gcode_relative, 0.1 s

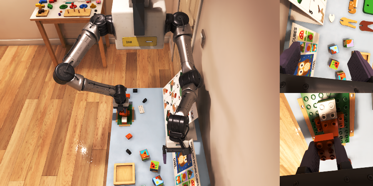R 365 -122 88, 0 0 -100, 0 100 0, 30. L 794 162 307, 57 0 -82, 0 -100 0, 94. Base. Camera 1211 20 1285, -64 -2 -77, 0 100 -2

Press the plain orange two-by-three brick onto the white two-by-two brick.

T1 G91 G1 X-10.7 Y3.7 Z-4.1 A0.0 B0.0 C0.0 S0.9
